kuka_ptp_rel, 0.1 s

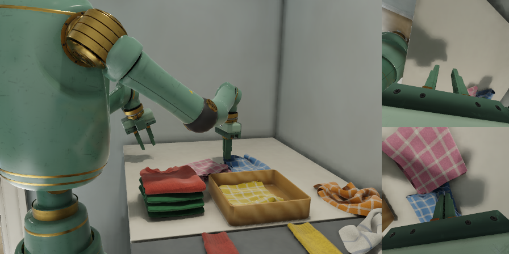R joints 56 12 -49 66 82 -121 96, 549 -130 842, -1 -3 -100, 30 95 -3, 2. L joints 9 7 -37 127 47 -138 -19, 360 93 862, 35 -2 -94, 89 -30 34, 30. Torso joints 348. Base. Camera -233 -977 1222, 58 78 -24, 81 -59 1

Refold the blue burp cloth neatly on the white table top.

R: PTP_REL {A1 -0.48, A2 0.68, A3 0.27, A4 1.07, A5 0.17, A6 0.24, A7 -0.32}
R: GRIP(0.0)
